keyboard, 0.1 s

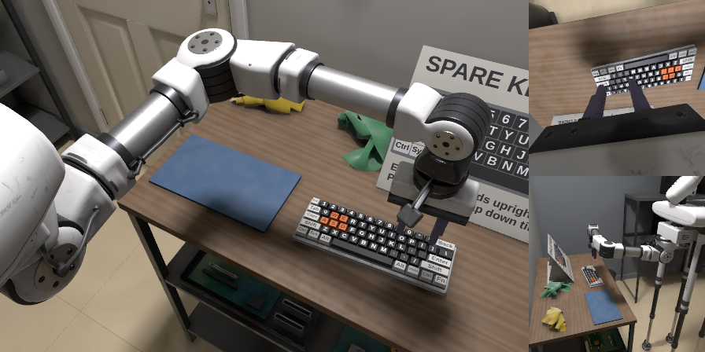R 215 601 398, 0 100 0, -90 0 43, 40. Base. Camera 1571, -4 75 66, 100 5 0

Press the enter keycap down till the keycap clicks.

-
